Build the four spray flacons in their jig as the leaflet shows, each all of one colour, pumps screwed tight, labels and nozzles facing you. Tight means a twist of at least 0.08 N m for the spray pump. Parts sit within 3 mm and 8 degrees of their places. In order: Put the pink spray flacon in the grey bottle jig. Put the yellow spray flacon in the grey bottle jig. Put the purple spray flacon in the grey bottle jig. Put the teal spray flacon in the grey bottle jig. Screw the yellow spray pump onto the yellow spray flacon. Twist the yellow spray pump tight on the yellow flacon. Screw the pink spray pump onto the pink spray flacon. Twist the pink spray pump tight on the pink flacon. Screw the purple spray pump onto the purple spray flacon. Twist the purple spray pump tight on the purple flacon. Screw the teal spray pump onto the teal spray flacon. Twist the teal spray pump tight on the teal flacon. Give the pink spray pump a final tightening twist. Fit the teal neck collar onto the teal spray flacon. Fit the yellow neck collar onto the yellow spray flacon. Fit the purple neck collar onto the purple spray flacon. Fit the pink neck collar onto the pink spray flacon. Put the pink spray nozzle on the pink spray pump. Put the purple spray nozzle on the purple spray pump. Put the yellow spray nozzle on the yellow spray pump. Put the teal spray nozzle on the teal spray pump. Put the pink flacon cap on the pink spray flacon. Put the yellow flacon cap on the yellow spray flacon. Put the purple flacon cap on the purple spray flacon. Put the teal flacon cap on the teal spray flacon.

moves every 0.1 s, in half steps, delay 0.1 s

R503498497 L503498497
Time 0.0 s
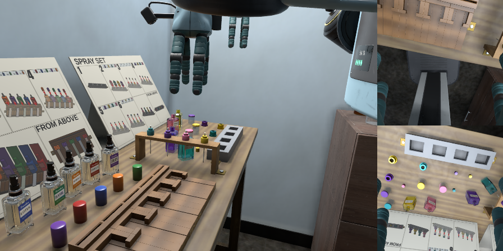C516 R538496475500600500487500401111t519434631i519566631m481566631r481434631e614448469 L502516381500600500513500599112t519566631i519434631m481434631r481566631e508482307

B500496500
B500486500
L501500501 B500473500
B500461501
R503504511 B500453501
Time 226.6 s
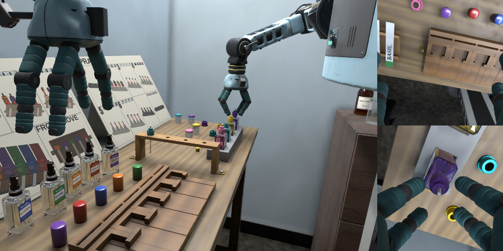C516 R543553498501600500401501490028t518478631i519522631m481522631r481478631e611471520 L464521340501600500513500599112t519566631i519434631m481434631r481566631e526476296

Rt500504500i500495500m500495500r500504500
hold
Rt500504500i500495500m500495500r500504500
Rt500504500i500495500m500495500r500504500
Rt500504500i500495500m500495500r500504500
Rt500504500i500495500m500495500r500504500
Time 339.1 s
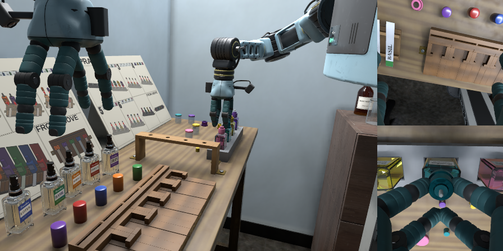C516 R528555461501600501469501405015t518486630i519517629m481505630r481495630e580497516 L464521340500600500513500599112t519566631i519434631m481434631r481566631e526476296

R501500501t500515494i500479491m500478487r500521487
R503496500t500514495i500480492m500479488r500520488
R503492500m500480489r500520489
R503490500t500513495i500481492m500481489r500519489
Ri500481493r500519490
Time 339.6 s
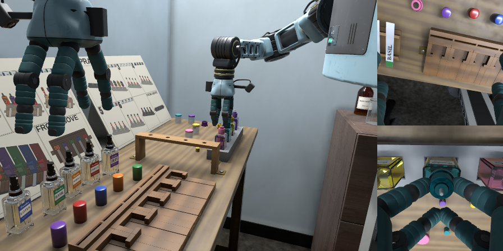C516 R528554461501600501469501405015t518486630i519518630m481505630r481495630e580497516 L464522340501600500513500599112t519566631i519434631m481434631r481566631e526476296

Rm500481490r500518490
Rt501512495
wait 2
R500502500
R501506499
hold
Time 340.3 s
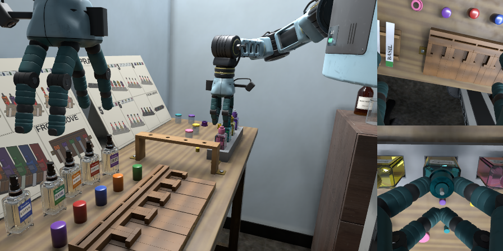C516 R528554461500600501469501405016t519486630i519518630m481505631r481495630e580496517 L464521340501600500513500599112t519566631i519434631m481434631r481566631e526476296

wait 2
Rt500509497i500486495m500486493r500514493
Rt500503499i500495499m500495498r500505498
Rt500499500i500501500m500501500r500499500
Rt500497500i500503500m500503500r500497500
Rt500495500i500505500m500505500r500495500
Rt500489500i500511500m500516500r500484500
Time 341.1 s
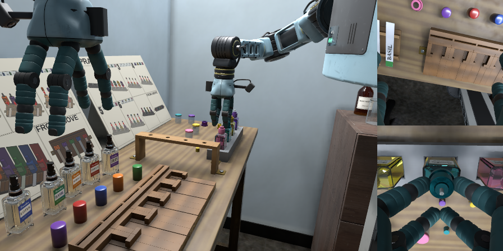C516 R528554460501600501469501405020t519484630i519520631m481507631r481492631e580497516 L464521340501600500513500599112t519566631i519434631m481434631r481566631e526476296

Ri500508500
Rt500496500i500502500m500512500
Rt500501501i500497501
hold
Ri500497500r500499500
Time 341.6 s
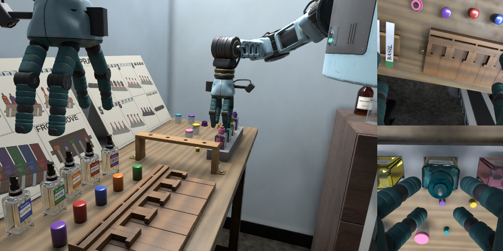C516 R528554460501600501469501405036t519475631i519527631m481523631r481477631e580497516 L464521340501600500513500599112t519566631i519434631m481434631r481566631e526476296

Rr500499500
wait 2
R503488500
R501474501
R503456508
R504446520
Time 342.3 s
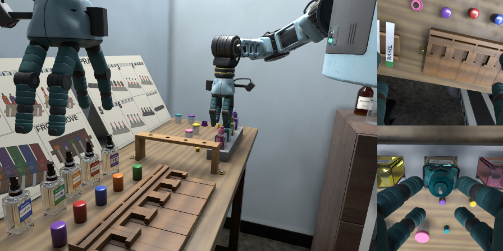C516 R528553461500600501469501405031t519476632i519524631m481524631r481476631e580496517 L464521340501600500513500599112t519566631i519434631m481434631r481566631e526476296

R504454555500504500500
R504472590500508500500
R505488616500510500500
R506498626500510500500
R506500629500510500500
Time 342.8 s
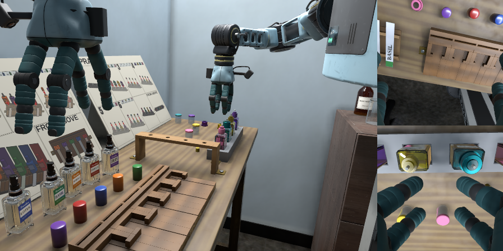C516 R528546473500600501466501406031t519476632i519524631m481524631r481476631e588487521 L464522340501600500513500599112t519566631i519434631m481434631r481566631e526476296

R505502630500512500500
R507502631501512501500
R508502630501512501500
R508502630501512501500
R509506623503510500500
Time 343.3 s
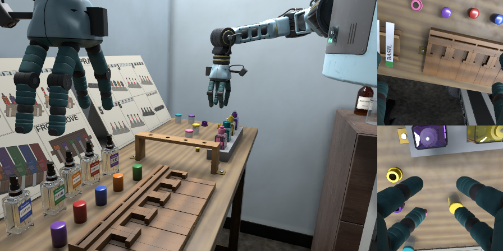C516 R530546499500600500459500409031t519476632i519524631m481524631r481476631e601474522 L464521340501600500513500599112t519566631i519434631m481434631r481566631e526476296

R505524600503508500500
R506546571503506500500
R504566537
R503574514
R503568500
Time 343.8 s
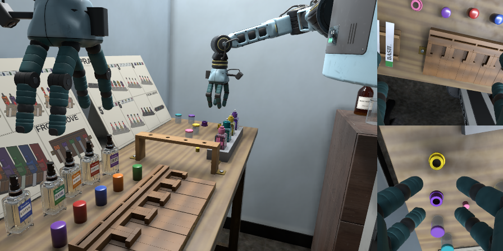C516 R531552519501600500454500411031t519476632i519524631m481524631r481476631e603472522 L464521340501600500513500599112t519566631i519434631m481434631r481566631e526476296

R503554497
R504534496
R503516497
hold
hold
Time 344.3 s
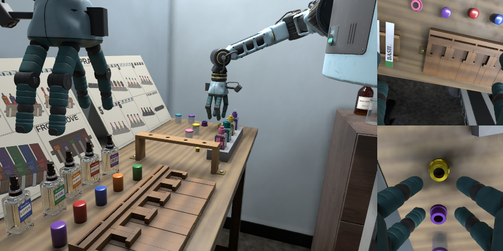C516 R531563519501600501454501411031t519476632i519524631m481524631r481476631e601476522 L464521340501600500513500599112t519566631i519434631m481434631r481566631e526476296

hold
R504504498
R506508500
R506516500
R504524501
R503530500
